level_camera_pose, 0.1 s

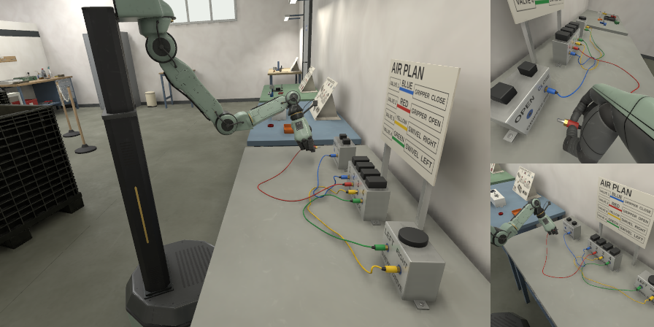R 304 482 1306, 42 89 18, -16 27 -95, 0, tips 22 41 128, 25 67 130, 9 54 76, -14 52 67. Base. Camera 1343, -2 38 92, 100 5 0
R576621576542589518484527405000t500500500i500500500m500500500r500500500 B500500500

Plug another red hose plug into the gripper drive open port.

R582624577543589518482528406000t504525485i506477484
